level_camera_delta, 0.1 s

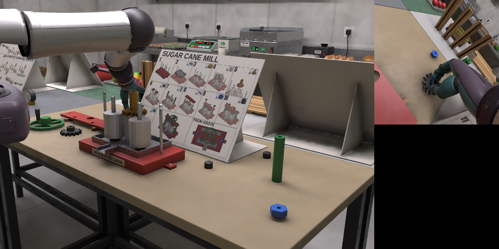R -201 353 1366, 0 100 0, 33 0 94, 19, tips 15 30 124, 23 63 125, 6 65 125, -10 42 57, -22 41 52. Base. Camera 391, 0 28 96, 100 -1 0

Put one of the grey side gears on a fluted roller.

R499452491500500500485t500512497i500497499m500491497r499501499l500500499 B500500500
